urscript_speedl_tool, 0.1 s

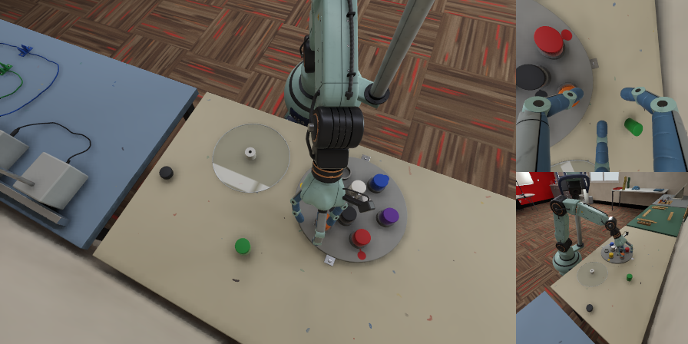R 99 603 138, -6 88 -48, -92 -23 -32, 63, tips 0 -39 146, 34 20 146, -34 20 146. Base. Camera 703, -5 91 42, 100 6 0

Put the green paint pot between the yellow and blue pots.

speedl(in_tool([-0.072, 0.224, 0.085, -0.27, 0.06, 0.35]), a=5)
rq_move(141)
set_thumb([0.000, 0.000, 0.000])
set_index([0.000, 0.000, 0.000])
set_middle([0.000, 0.000, 0.000])
set_base([0.000, 0.000, 0.00])
